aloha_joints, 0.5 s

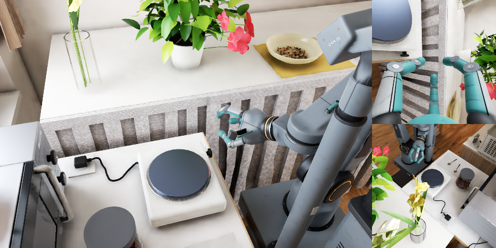R joints -103 -24 143 -91 76 134, 217 261 193, 77 40 -49, 63 -46 62, 42, tips 0 -29 147, 25 15 147, -25 15 147. Torso joints 243. Camera -365 535 767, 71 -19 -67, -26 -97 0
[-1.794, -0.424, 2.504, -1.584, 1.325, 2.332, 0.30, 0.000, -0.029, 0.147, 0.025, 0.015, 0.147, -0.025, 0.015, 0.147, 0.243]

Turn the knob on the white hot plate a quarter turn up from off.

[-1.791, -0.419, 2.514, -1.588, 1.315, 2.350, 0.29, 0.000, -0.029, 0.147, 0.025, 0.014, 0.147, -0.025, 0.014, 0.147, 0.192]
